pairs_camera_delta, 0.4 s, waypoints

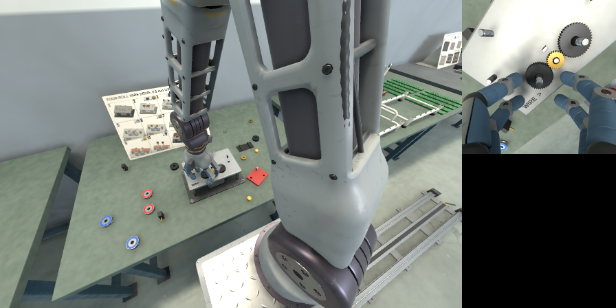R -107 81 587, 0 67 75, 94 27 -23, 51, tips 18 -30 147, 18 37 147, -18 30 147, -18 -30 146. Base. Head -24 48. Camera 593, 0 -67 -74

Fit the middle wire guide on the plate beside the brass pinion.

position x=-45 y=-47 z=-32 rotation rx=+0.1 ry=-10.0 rz=-11.0 grip=-7 thumb thumb_x=+0 thumb_y=-1 thumb_z=+0 index index_x=+0 index_y=-7 index_z=+0 middle middle_x=+0 middle_y=+0 middle_z=-1 ring ring_x=+0 ring_y=+0 ring_z=+0 | base forward=+0 left=+0 turn_left=+0.0 | head pan=-0.1 tilt=+0.0
